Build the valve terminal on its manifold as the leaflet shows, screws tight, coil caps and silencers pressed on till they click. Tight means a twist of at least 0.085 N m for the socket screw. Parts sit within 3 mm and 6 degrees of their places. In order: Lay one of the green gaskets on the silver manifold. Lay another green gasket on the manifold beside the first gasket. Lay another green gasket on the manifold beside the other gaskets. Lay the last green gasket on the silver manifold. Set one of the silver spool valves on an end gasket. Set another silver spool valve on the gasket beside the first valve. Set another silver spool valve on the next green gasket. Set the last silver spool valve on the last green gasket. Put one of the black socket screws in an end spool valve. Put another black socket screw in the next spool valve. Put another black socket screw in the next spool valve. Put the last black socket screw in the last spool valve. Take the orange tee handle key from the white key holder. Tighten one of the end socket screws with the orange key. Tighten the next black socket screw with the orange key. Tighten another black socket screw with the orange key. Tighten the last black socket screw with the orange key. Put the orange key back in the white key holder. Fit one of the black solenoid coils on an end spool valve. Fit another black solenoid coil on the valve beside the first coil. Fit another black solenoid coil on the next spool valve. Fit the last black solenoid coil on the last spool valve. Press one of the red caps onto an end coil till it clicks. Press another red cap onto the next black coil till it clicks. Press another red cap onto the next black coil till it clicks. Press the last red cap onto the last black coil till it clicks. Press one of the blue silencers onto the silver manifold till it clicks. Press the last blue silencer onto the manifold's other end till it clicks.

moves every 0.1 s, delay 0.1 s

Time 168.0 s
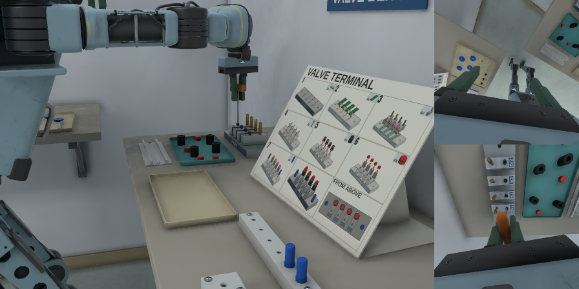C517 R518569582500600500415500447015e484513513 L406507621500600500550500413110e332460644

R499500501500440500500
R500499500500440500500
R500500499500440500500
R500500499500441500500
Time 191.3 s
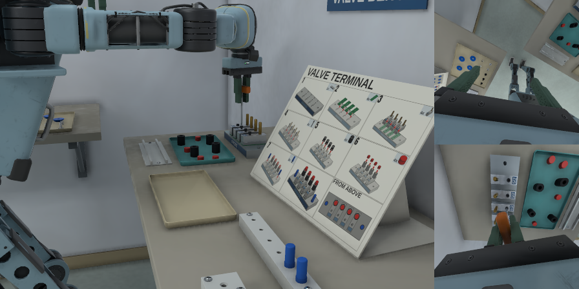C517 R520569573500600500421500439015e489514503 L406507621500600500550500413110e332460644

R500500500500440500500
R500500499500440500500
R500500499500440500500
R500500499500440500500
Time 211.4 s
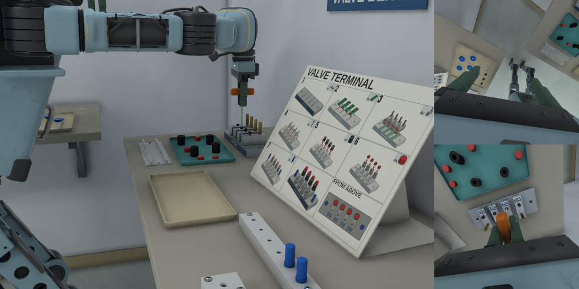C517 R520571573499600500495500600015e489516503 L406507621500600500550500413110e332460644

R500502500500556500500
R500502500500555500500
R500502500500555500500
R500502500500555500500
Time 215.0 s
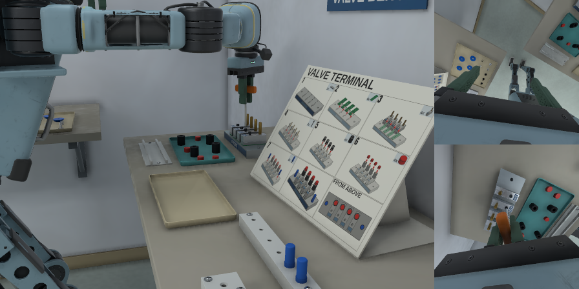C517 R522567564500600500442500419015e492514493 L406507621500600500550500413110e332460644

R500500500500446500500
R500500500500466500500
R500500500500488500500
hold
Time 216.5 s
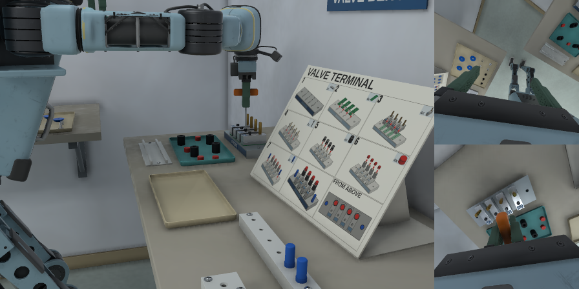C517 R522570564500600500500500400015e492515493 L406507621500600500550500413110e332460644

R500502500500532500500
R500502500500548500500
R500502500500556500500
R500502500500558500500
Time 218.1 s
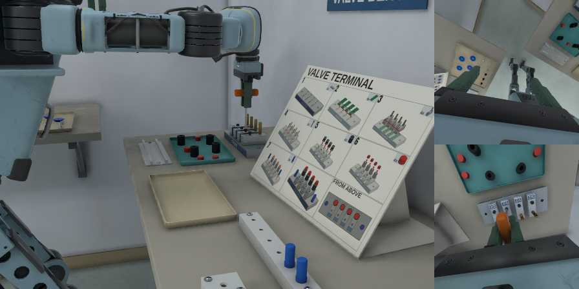C517 R522570564500600500487500599015e492516493 L406507621500600500550500413110e332460644

R500502499500558500500
R500502499499558500500
R500502499499558500500
R500502499500557500500
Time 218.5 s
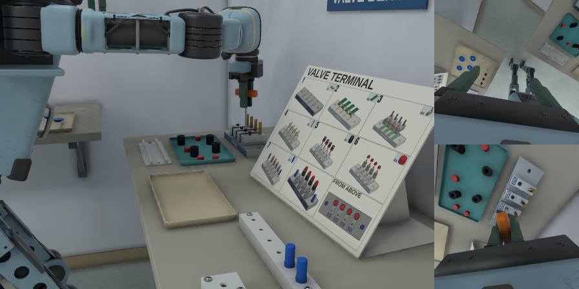C517 R522570564500600500566500575015e492517493 L406507621500600500550500413110e332460644

R500502499500557500500e500499499
R500502499500554500500
R500502499500535501500
hold
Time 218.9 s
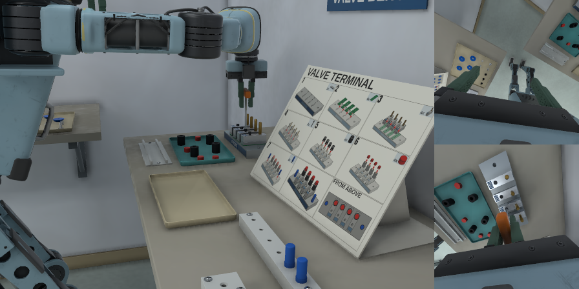C517 R522570564500600500600500501015e492517492 L406507621500600500550500413110e332460644

R500502499499502500500
hold
hold
R500499499
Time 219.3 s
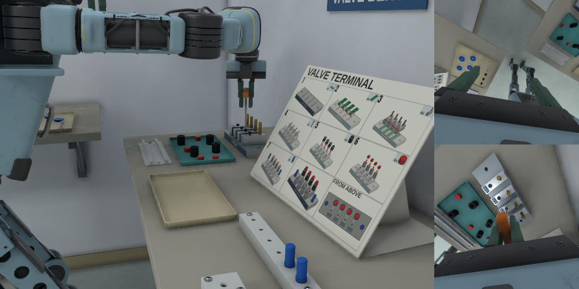C517 R522570564500600500599500489015e492517492 L406507621500600500550500413110e332460644

R500496499500495500500
R500495499500476500500
R500497500499455500500
R500499500499445500500
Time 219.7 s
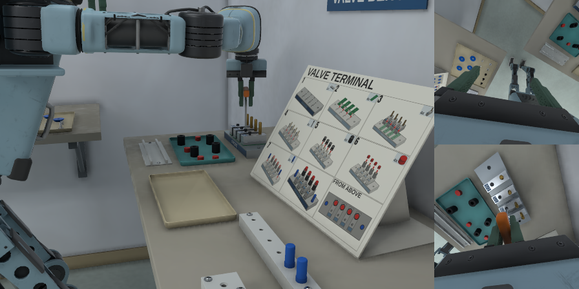C517 R522569564500600500600500504015e492516492 L406507621500600500550500413110e332460644

R501500500500443500500
R501500500500442500500
R500500500500441500500
R500499501500441500500
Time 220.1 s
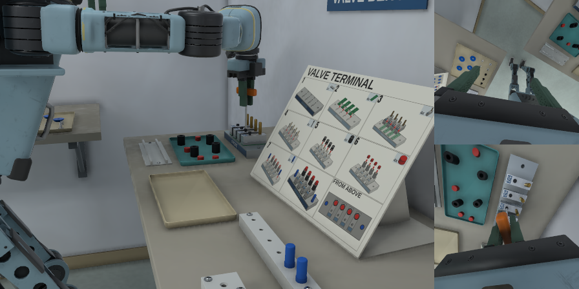C517 R523569563500600500564500577015e492516493 L406507621500600500550500413110e332460644

R501499501500442500500
R500500501500442500500
R500500500500441500500
R500500500500441500500
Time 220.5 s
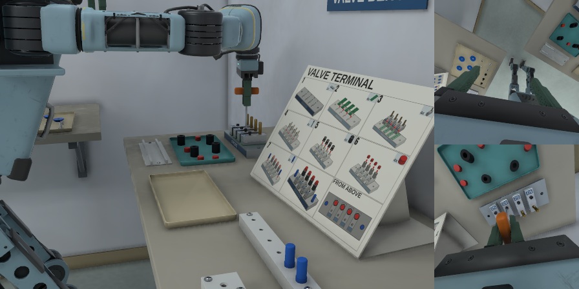C517 R523569564500600500483500599015e492515493 L406507621500600500550500413110e332460644

R500500500500440500500
R499500500500440500500
R500500500500440501500
R500500500500440501500
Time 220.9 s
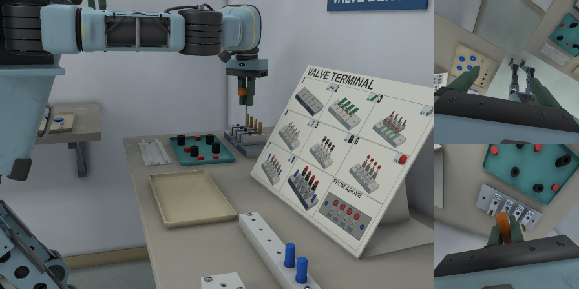C517 R522569564500600500413500549015e492515493 L406507621500600500550500413110e332460644

R500500500500440500500
R500500500500440500500
R500500500500440500500
R499500500500440500500
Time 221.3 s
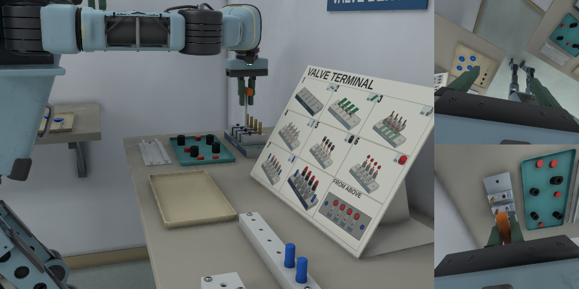C517 R523569564500600500407500463015e492515493 L406507621500600500550500413110e332460644

R500500500500440500500
R500500500500440500500
R499500500500440500500
R499501499500440500500
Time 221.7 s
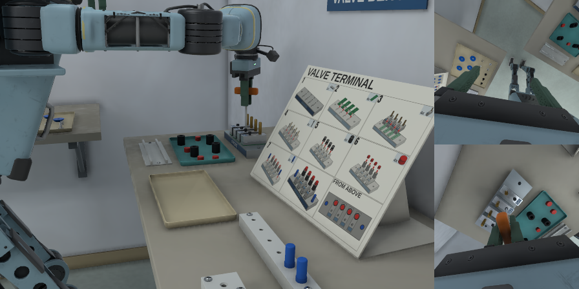C517 R522569564500600500470500405015e492515493 L406507621500600500550500413110e332460644

R500501499500441500500
R500503500500458500500
R500504501500482500500
R500504500500500500500
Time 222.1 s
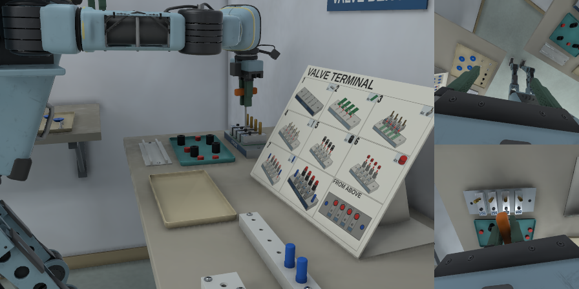C517 R522569564500600500547500412015e492515492 L406507621500600500550500413110e332460644

R500503500499510500500
R500502500499526500500
R500502500500545500500
R500502500500556500500
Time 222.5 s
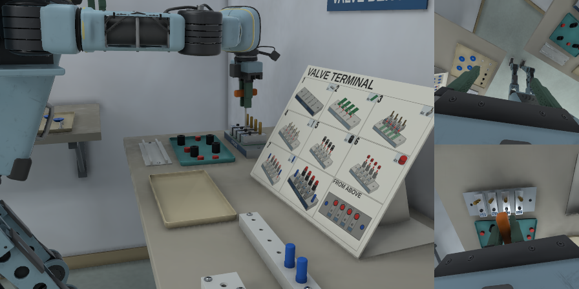C517 R522570564500600500533500406015e492515493 L406507621500600500550500413110e332460644

R500502500500559500500e500498499
R500502500500560500500
R501502500500560500500
R501502500500560500500
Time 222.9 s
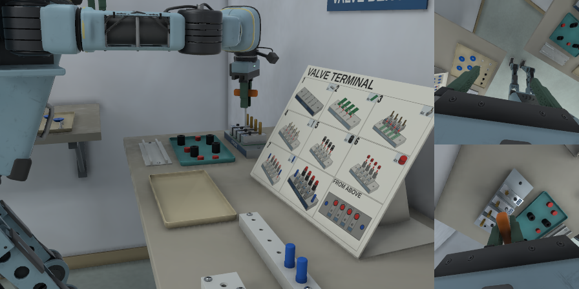C517 R522570564500600500452500412015e492515493 L406507621500600500550500413110e333460644

R501502500500560500500
R501502499500560500500
R501502499500559500500
R500502500499559500500
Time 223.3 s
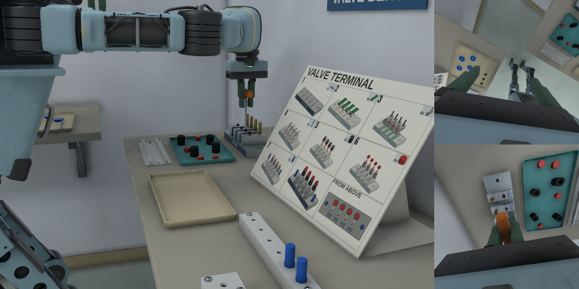C517 R522570564500600500402500481015e492515493 L406507621500600500550500413110e332460644

R500502500499560500500
R500502499499560500500
R501502499500560500500
R501502499499560500500
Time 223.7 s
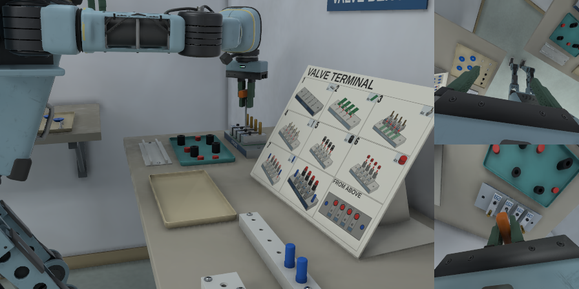C517 R522570564500600500422500563015e492516493 L406507621500600500550500413110e332460644

R500502499499560500500
R500502499499559499500
R500502499500559500500
R501502499500560500500
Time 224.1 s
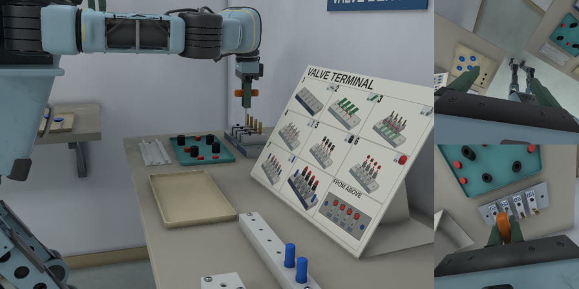C517 R522570564500600500498500600015e492517493 L406507621500600500550500413110e332460644

R500502499499560500500
R500502499499560500500e500498500
R500502499499560500500
R500503499500560500500
